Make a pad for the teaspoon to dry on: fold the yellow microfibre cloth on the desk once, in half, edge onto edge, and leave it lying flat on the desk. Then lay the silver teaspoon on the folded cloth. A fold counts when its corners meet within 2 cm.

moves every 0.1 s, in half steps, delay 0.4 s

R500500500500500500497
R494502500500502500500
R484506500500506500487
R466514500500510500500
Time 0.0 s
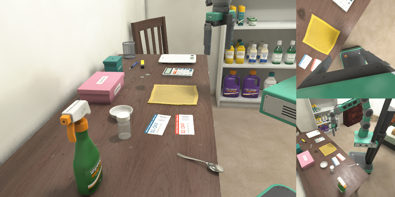C525 R568569498500600500583500556110e625461436

R446522502500516500476
R424528504500524500500
R407534505500530500481
R398538503502532501500
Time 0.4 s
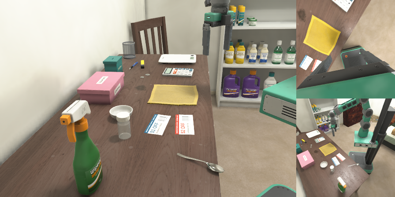C525 R567570498500600500584500555108e625461437

R395540503500534503482
R395540503500534503500
R394540505500534503481
R395540503502534501500
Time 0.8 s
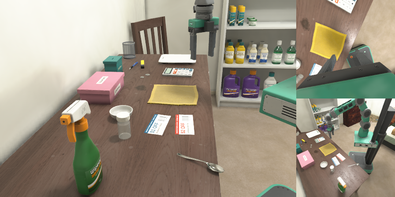C525 R550576499501600500592499539071e615466443

R395540503502534501480
R402540504500536503500
R414540503500536503500
R426542503500530503500
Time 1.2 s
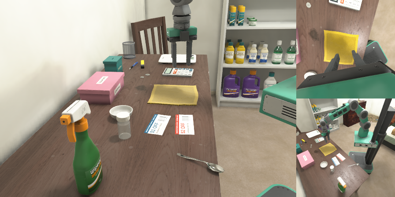C525 R529584499501600500599499516044e600475450

R435542503500522503500
R451540503500514503500
R469530503502510501500
R486518501502506501500
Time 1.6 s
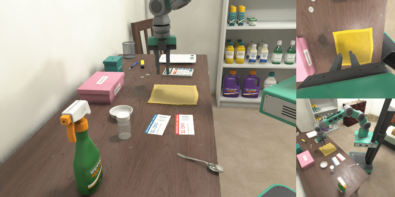C525 R513591500501600500600499495028e586489455

R496508502
R499502502
hold
hold
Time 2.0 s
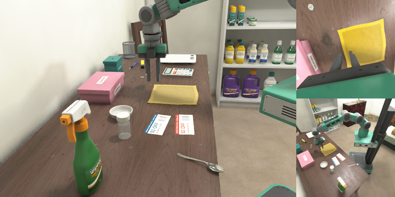C525 R502599500501600500598499482028e578500457

R500510500
R500522500
R500540500
R499550502500498500500
R499552502
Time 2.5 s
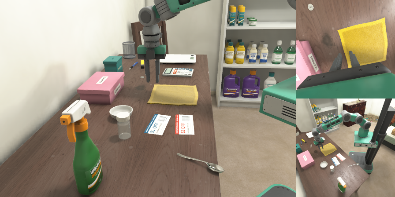C525 R502600500500600500598500482028e578500457

R499542502
R500532500
R500524500
R500514500
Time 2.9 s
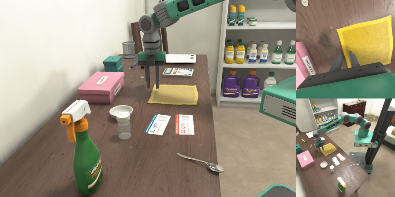C525 R502607500500600500598500482028e577504458

R500508500
hold
hold
R500506500
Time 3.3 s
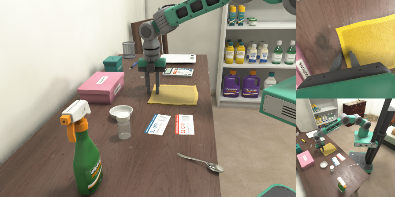C525 R502614501500600500598500483028e575508458

R500504500500500500496
hold
R500504500
hold
R500504500499500502496
hold
R500504500500500500496
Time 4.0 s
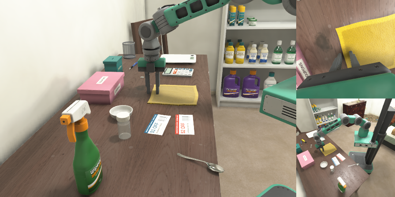C525 R502614501501600500598499482028e575508458

hold
R500504500502500501496
hold
R500504500500500500496
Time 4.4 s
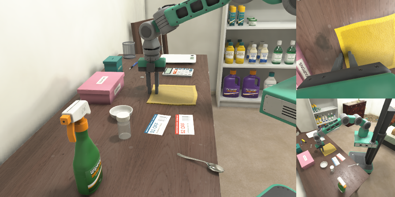C525 R502614501500600500598500482017e575508459

hold
R500504500500500500497
hold
hold
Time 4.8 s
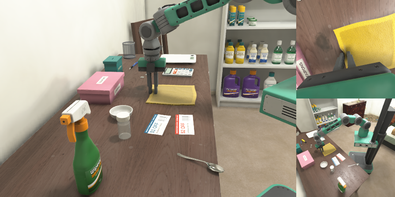C525 R502614501500600500598500482013e575507458

hold
R500504500499500502497
R500500500500500503500
R501494498500500506500
R504484498502500510506
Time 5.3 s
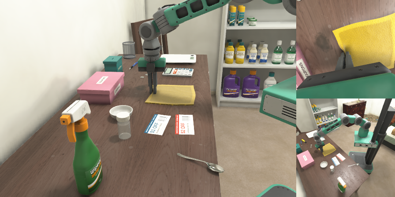C525 R502614501500600500598500482005e575508458

R508474499503500515500
R513470498503500518500
R517472496503500518500
R513478498501500514500
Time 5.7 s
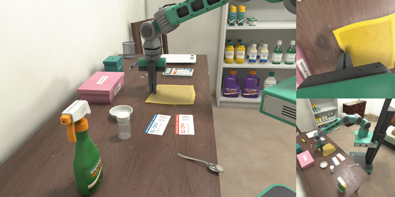C525 R502613501499600500598501482004e576506458

R508486499501500508500
hold
R503498500
hold
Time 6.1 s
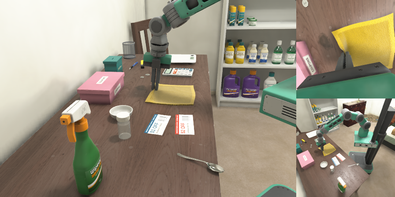C525 R504608500487599503598513483004e583495457

hold
hold
R500500500500500503500
R506496500500500506500
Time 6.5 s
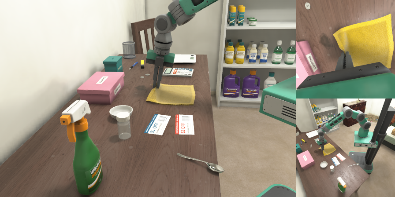C525 R505606500483599503597517483004e585492456

R513490498501500508500
R527482496503500515500
R542478494503500521500
R556476490504500527500
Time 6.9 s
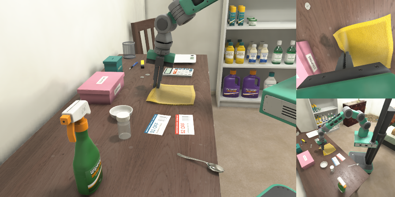C525 R505606500483598503597517483004e585492456

R563480488505500528500
R566488487505500528500
R567494489505500528500
R567504489504500529500
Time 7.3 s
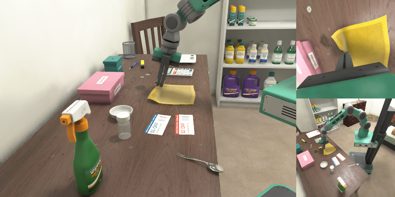C525 R510603499473596505595527483004e592484455

R564510489503500531500
R562520489504498532500
R555528491506500534500
R542532494506500534500
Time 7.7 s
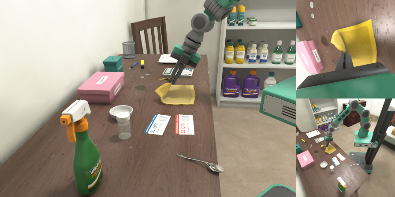C525 R523600497455589509588546484004e606475451

R527530496505500531515
R514522499505500522500
R507514501501502514500
R503508500
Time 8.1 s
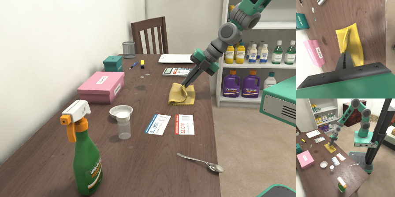C525 R536604494437577511576564487004e615475454

R501504498500500503500
hold
hold
hold
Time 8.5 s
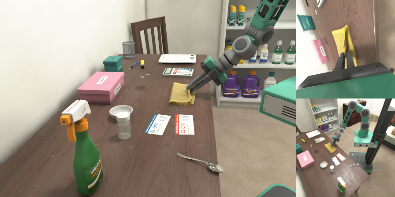C525 R539609494425565514564576488013e616481462

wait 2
R510498498
R522492495
R541478492500500497500
R550462490499498492506
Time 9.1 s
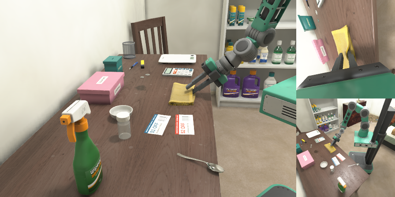C525 R540609494425564514563577489019e616482463

R542442475499494483500
R523430457497488476500
R501442430498482477500
R490462410500478479503
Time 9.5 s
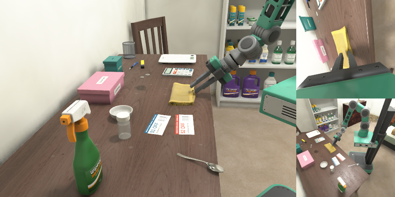C525 R545606493425565514564576488019e619480461

R483484399504474480500
R480492397505472478500
R478500393507470477500
R478502387507470477500
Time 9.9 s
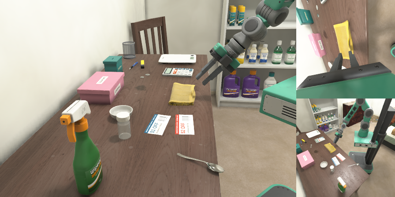C525 R549595485433574508573568493025e626468444

R477502384508470478500
R477502384507470480503
R478502387507470480500
R477502384507470480504
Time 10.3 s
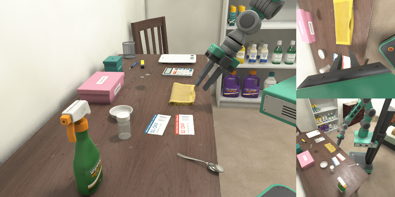C525 R545593462446584499583554512027e628464432

R477502384508470478500
R479500385507472480500
R479502388505472478500
R479502388505470478500
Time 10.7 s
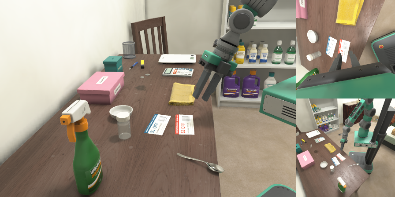C525 R540594439460591494586540532031e627462427

R479504388507470477500
R481508392508470478503
R484516408507470480500
R486524420507472482500
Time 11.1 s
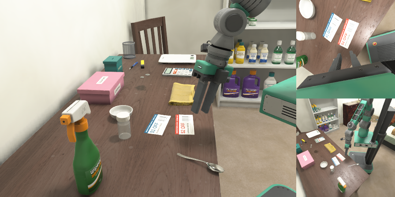C525 R536594416475597492583525550031e620463423

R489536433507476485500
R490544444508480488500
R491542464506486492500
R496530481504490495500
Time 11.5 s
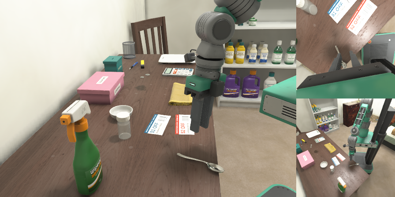C525 R532596396492600495573510568031e608467416

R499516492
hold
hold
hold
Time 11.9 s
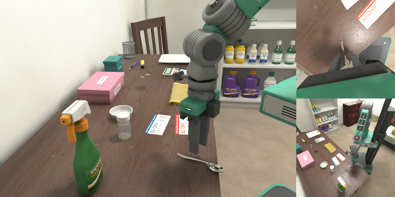C525 R530604386500600499565501576034e597474409

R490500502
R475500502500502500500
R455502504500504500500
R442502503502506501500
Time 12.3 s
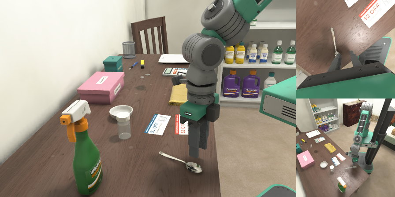C525 R530606385501600500563500577034e595476408

R446502502502506501500
R463502500
R483502501499502502500
R493500502499502502500
